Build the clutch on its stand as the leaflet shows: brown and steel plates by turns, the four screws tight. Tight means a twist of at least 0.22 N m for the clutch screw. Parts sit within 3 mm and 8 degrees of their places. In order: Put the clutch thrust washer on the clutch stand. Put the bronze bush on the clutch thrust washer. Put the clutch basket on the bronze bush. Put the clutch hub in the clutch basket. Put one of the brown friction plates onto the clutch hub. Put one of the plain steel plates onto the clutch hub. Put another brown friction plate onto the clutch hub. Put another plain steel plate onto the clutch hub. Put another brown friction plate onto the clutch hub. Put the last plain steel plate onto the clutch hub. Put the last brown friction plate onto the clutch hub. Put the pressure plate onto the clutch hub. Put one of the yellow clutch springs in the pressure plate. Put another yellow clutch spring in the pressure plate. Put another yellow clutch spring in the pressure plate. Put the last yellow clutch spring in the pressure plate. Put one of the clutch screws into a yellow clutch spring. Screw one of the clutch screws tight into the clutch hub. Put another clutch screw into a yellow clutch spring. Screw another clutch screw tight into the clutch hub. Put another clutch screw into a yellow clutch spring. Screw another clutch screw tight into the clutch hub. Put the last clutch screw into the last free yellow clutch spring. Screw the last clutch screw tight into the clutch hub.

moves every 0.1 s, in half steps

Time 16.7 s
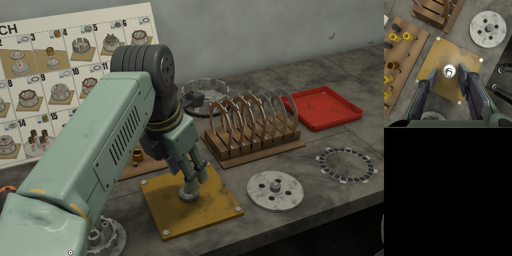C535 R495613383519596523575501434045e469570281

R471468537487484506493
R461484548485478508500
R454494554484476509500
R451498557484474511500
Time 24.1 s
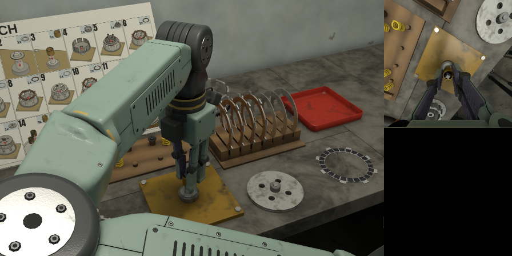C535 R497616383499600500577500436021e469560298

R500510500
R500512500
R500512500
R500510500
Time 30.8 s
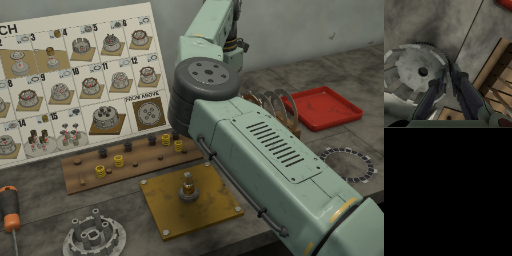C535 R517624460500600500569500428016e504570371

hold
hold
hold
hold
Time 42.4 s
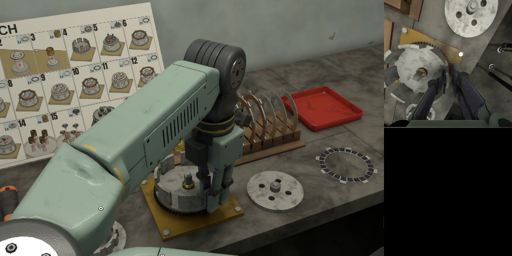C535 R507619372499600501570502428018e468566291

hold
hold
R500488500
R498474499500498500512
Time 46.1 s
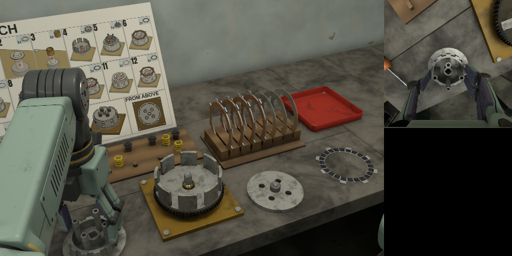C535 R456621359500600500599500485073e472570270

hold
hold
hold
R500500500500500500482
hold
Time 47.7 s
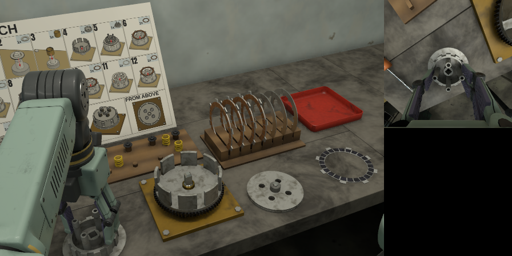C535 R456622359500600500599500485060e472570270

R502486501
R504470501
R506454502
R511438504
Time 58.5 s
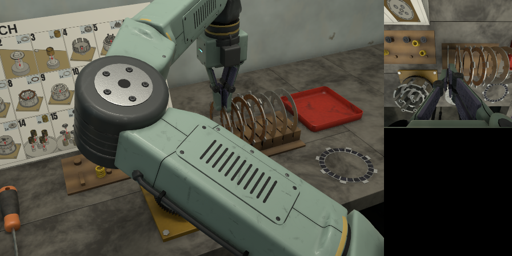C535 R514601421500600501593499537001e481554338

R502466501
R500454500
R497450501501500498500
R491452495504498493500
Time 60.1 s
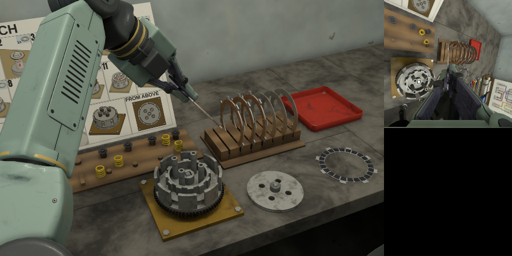C535 R495583399550577538567437539001e466576297

R477516456516492472500
R477520454517494470500
R477520454518494472500
R479520455518492472500
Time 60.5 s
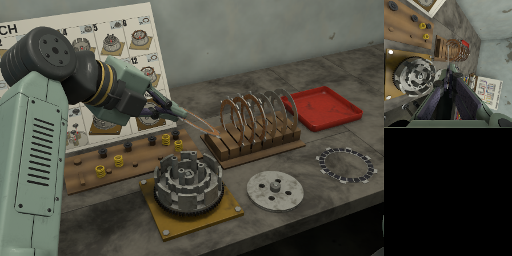C535 R490587389562560551550420533001e467594283

R482518458516492472500
R483520456516492472500
R482520458515494473500
R486522461515494475500
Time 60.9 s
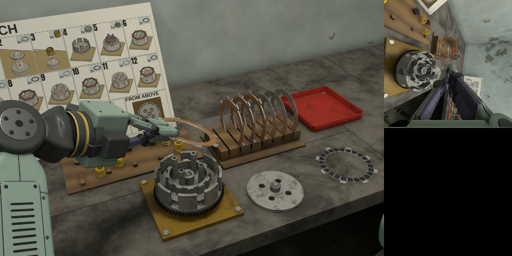C535 R486591380569539561531408525001e473612272

R489526465513494479500
R493528470509496486500
R499528478503500492500
R502524488
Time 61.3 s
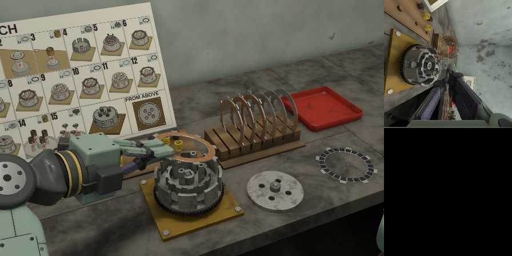C535 R485597374571529564521404520001e480624266

R503516492500500500500
R503508497
hold
hold
hold
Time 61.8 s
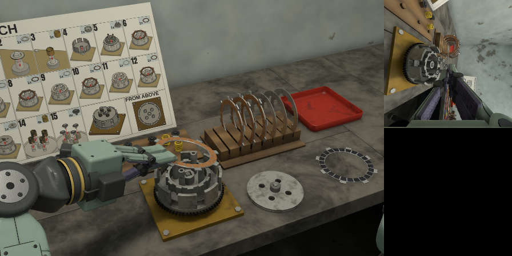C535 R486599374571529564522404520001e481626265

hold
R500502500
R500506500500498500500
R502510501
R502512501500498500500
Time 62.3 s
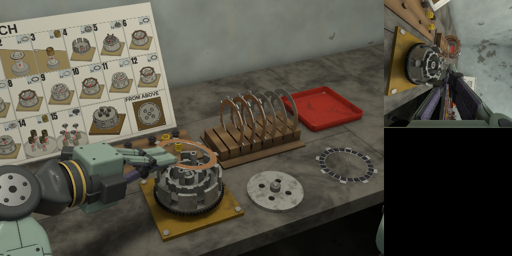C535 R486600374570529565521404520001e482626265

R503512499502498501500
R503510499502496501500
R503510499
R504512501500498500500
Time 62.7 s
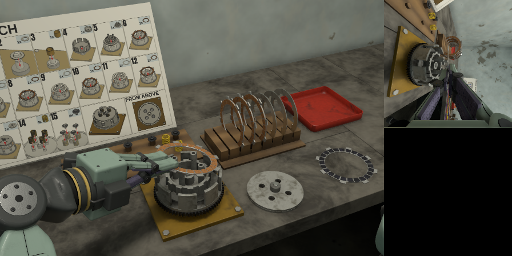C535 R486603373569529567521404520001e483629264

R504512501500498500500
R502512501
R500512500
R500512500
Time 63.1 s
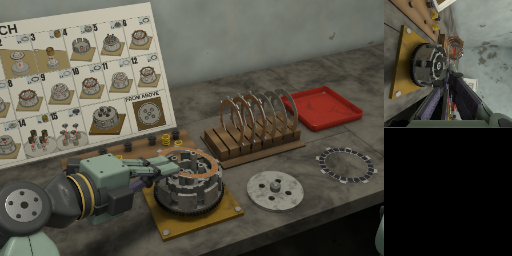C535 R487606374568529567521404520001e485631263

R500510500
R500510500
R500512500
R500512500
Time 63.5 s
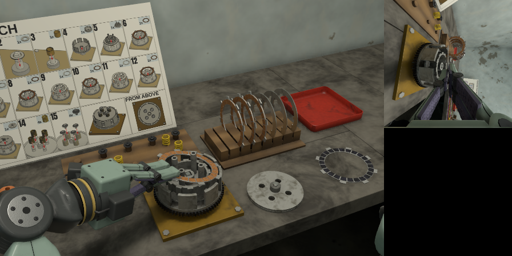C535 R487608374568529567521404520001e486632263

R500512500
R500512500
R500512500
R500508500
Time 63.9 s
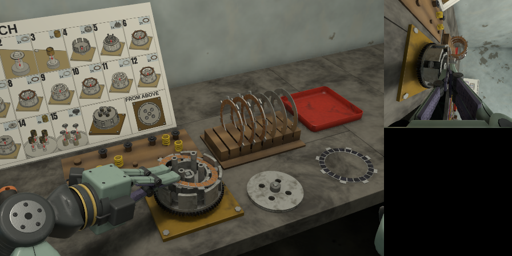C535 R487610374568529567521404520001e487633263

hold
hold
R500500500500500500514
R500500500500500500503
hold
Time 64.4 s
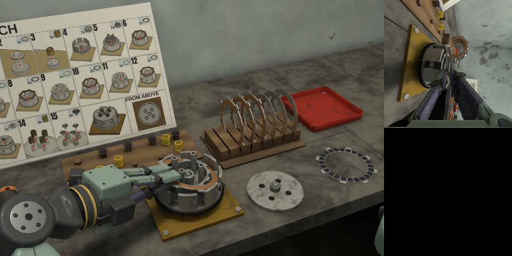C535 R487611374568529567521404520008e487634263

hold
hold
hold
R496496494
R489494490
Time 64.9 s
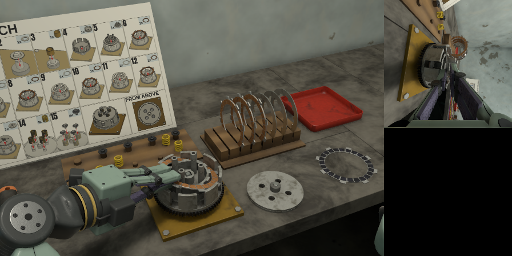C535 R487610373568529567521404520008e487633263

R485494487
R487496487
R487496487
R487496487
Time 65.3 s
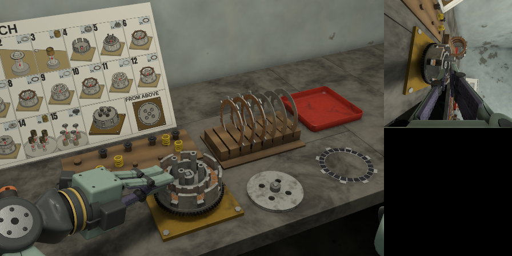C535 R484609371568529567521404520008e487632262

R492496493
R497498497
hold
hold
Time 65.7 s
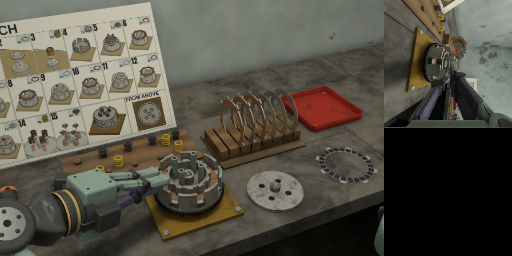C535 R483609369568529567521404520008e486632262

R499492502497500503500
R499484504493502508500
R498474506490506516500
R497466509487508521500
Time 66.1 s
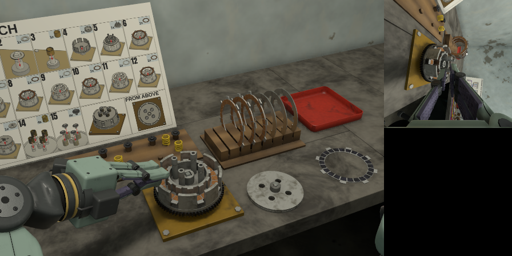C535 R482605370567538564529408525008e483626262

R504462514483508524500
R512464521483508526500
R525474532483508526500
R537480542482508528505
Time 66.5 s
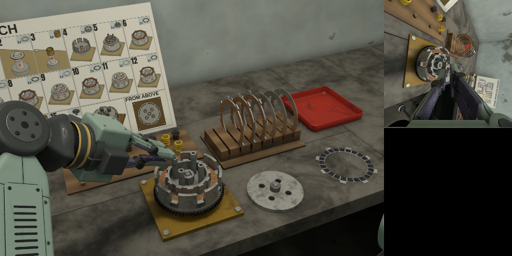C535 R486598376561559553548419534008e474609267

R547486548484508528500
R553490549485508527503
R554492552483508526500
R552492553483508526500
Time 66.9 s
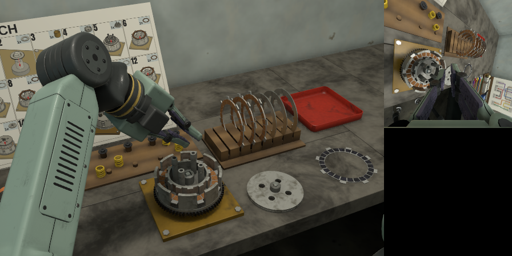C535 R497596387551576540565436540012e467592279

R553492556483508526500
R554492558482508528500
R553492556484508528500
R555490556485508527505
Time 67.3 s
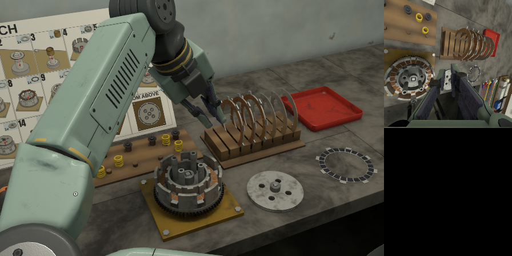C535 R509594399536590527579456542012e466574298

R555490556483508526500
R553492556483508526500
R555494556485508525497
R556496559488506523500e545454604
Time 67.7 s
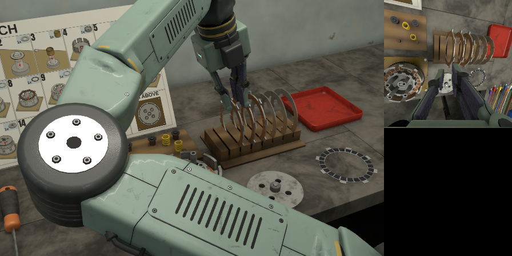C535 R521592412519597513588477541014e473558320

R557500563489506521500
R555504563490506518500
R557504563490506518500
R554506560490504516500
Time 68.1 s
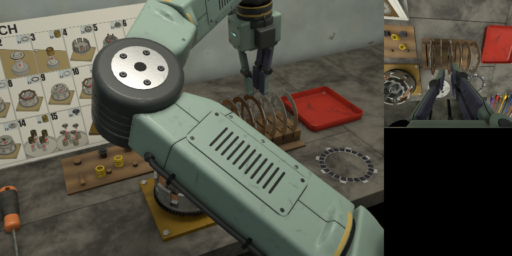C535 R533593425506600504592493539014e485551342

R545510549493504515500
R533514534494504511500
R516514516
R506512506
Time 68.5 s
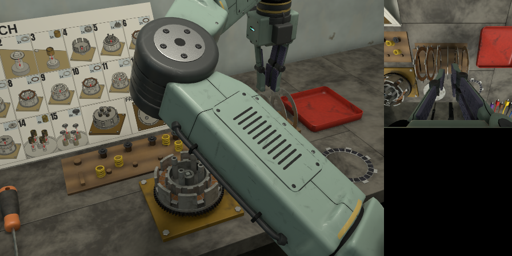C535 R539596431500600500593500537014e494550354

R500506500
hold
hold
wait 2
R500504500
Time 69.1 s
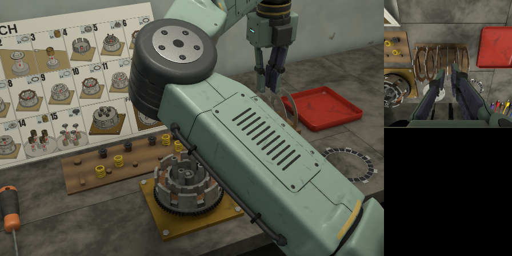C535 R539596431500600500593500537014e494550354

R500510500
R498516499
R498520499499500502503
R498524499499500502503
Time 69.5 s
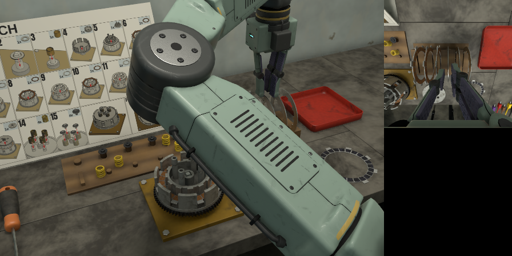C535 R538599431500600500593500537015e493551354

R500522500500500500503
R498518499500500500496
R500512500
hold
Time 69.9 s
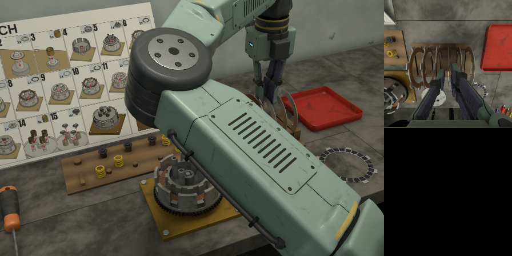C535 R538603431499600500593501537013e493553354

hold
hold
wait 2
R500500500500500500487
hold
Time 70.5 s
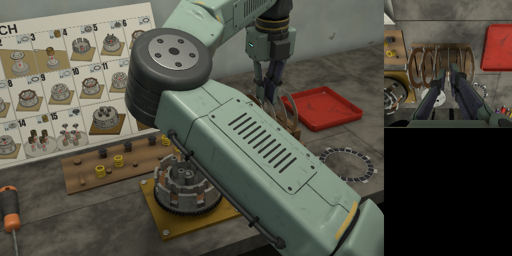C535 R538603431499600500593501537006e493553354

hold
hold
hold
hold
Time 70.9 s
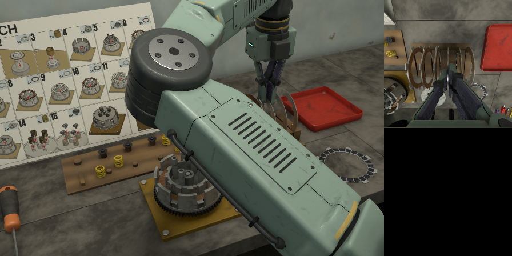C535 R538603431499600500593501537001e493553354

hold
hold
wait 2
R498496499
R498488499
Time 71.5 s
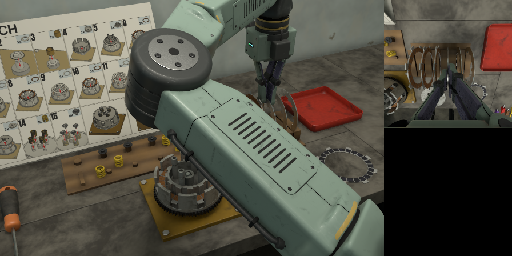C535 R538603431500600500593500537001e493553354

R500476500
R500464500
R502450501
R502438501
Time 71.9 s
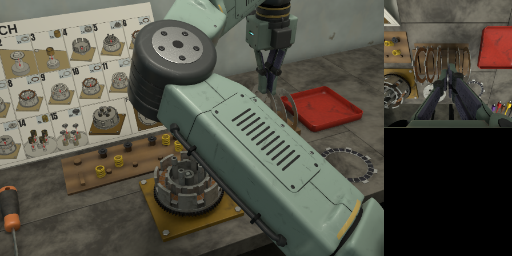C535 R538596431500600500593500537001e494550354

R501430498
R497426495501500498500
R491434490505498491500
R484444484507498485500
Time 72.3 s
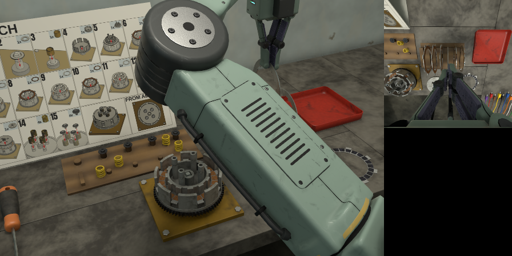C535 R538581430502600501593497537001e496544352

R479458476510496478500
R475468468513496473500
R467474466514496471500
R463478464515496469500
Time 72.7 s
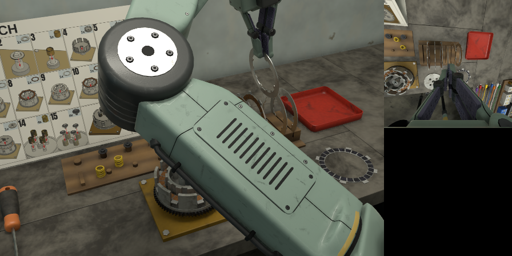C535 R532573424520597511589478539001e486546340

R456490460515496469500
R450502456515496469500
R446510452515496469500
R443514451515496469500
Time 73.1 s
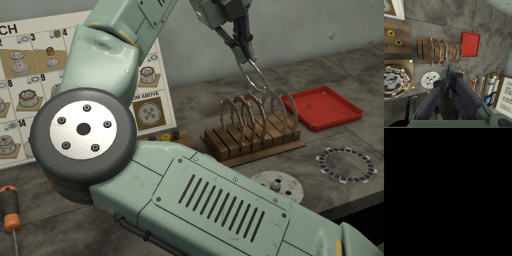C535 R522573415541588523580453537001e473559323

R443516449515496469500
R443518449515496469500
R443520449515496469500
R445522450515496469500
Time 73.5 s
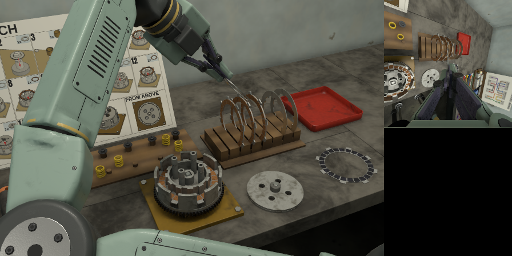C535 R509576404558574535566432533001e466577305

R449522451515498469500
R446522452515498469500e502600444
R450526449514496471500
R453532444514496471500
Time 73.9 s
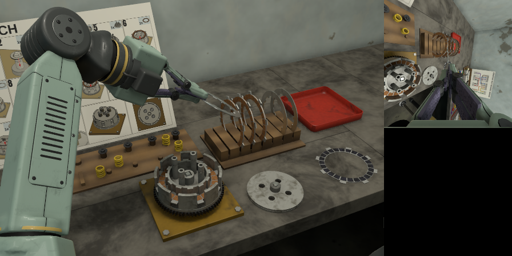C535 R498581393572554544548416526001e466598292

R455538440513498473500
R454542442512498477500
R457546447511498479500
R462546451509498480500
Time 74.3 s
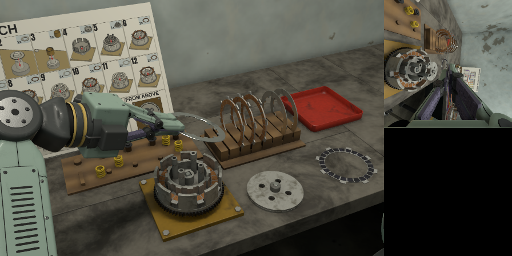C535 R489590381579535550531406518001e472617280

R472544465505498485500
R486540480503500492500
R494530492
R497518497500500500500
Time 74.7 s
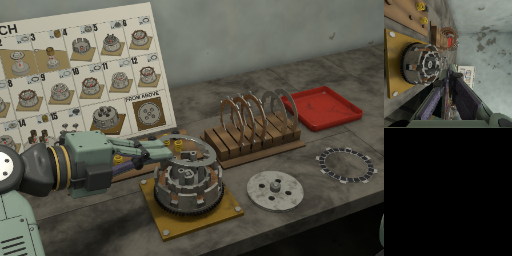C535 R485599375581527552523404515001e477626277

R498508499
hold
hold
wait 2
R502502501
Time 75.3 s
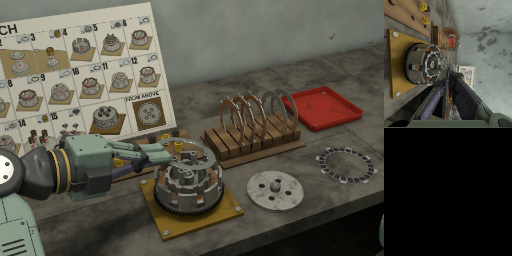C535 R484600375581528552523404515001e477626276

R501506503500502500500
R501510503
R501512503500502500500
R503510503
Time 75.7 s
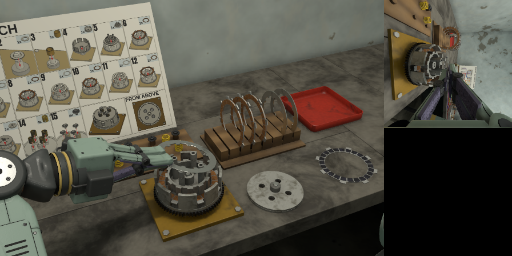C535 R485602376582528551523404515001e477627277

R503510503500502500500
R502512501
R502512501500502500500
R501512503
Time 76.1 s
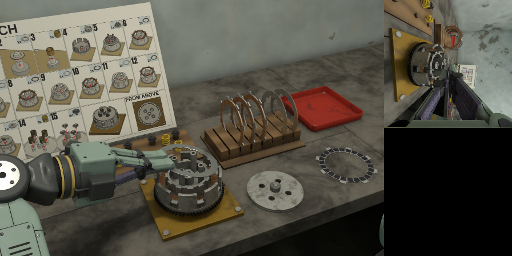C535 R485604376582528550524404514001e478629277

R501512503500502500500
R499510502
R500510500
R502510501
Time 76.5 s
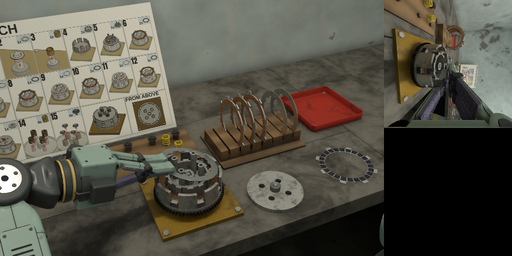C535 R485607377583528549524404514001e478630278

R502510501
R500512500
R500512500
R500510500
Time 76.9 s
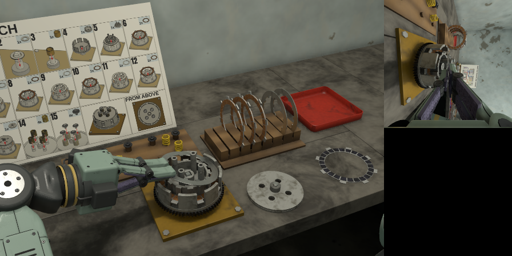C535 R485609377583528549524404514001e479631278

R500510500
R498510499
R498506499
hold
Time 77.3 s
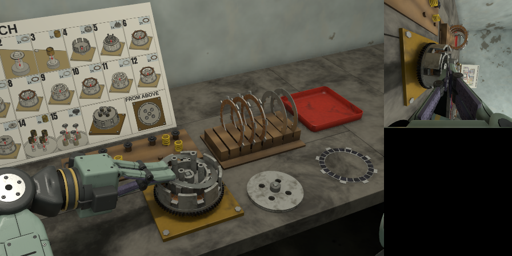C535 R485611377583528549524404514001e480632278

hold
R500500500502500501514
hold
hold
hold
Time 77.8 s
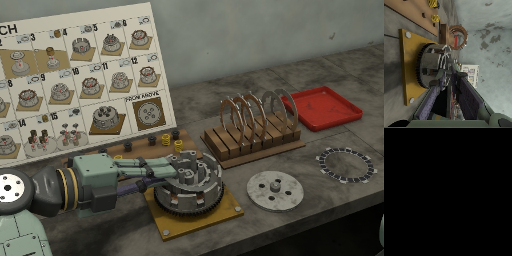C535 R485610376582528550524404513018e480632278

R504504501498500499491
hold
hold
hold
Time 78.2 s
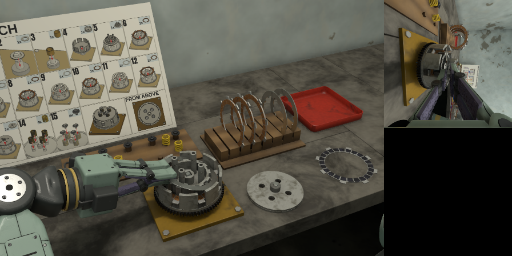C535 R485611377582528549524404514007e480632278

hold
R498500499
R492498497
R487494494
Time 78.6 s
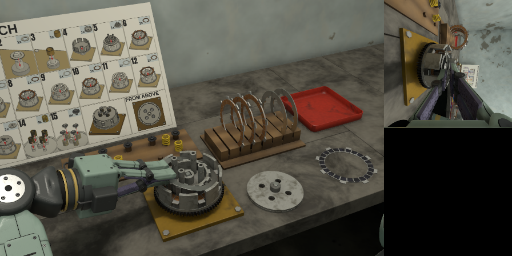C535 R485611376582528549524404514007e480632278

R484492490
R484494490
R484494490
R485494493
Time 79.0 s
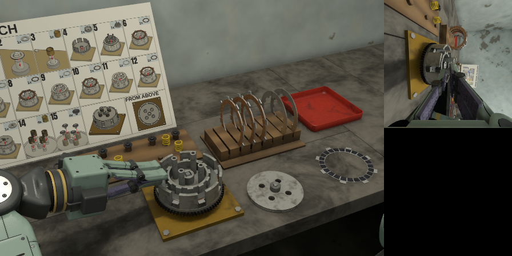C535 R481609374582528549524404514007e479630277

R491496495
hold
hold
hold
